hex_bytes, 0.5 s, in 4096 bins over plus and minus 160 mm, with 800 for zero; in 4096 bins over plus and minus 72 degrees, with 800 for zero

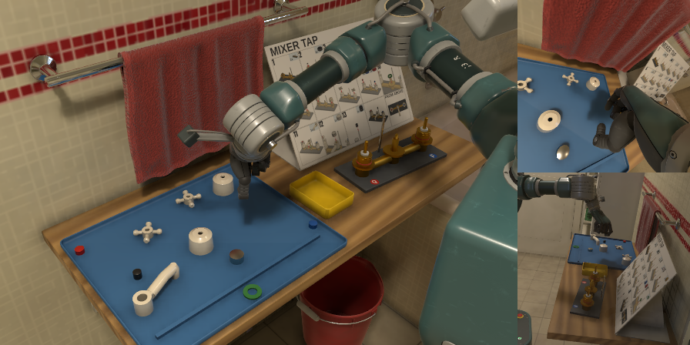R -27 576 773, 0 100 0, -8 0 100, 17, tips 17 25 106, 17 69 107, 6 43 74, -10 40 66, -21 39 60. Base. Camera 698, 0 57 82, 100 -1 0

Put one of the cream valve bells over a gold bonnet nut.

B516D99768008077DCD23800800800800800800800800800800800800800800800800800800
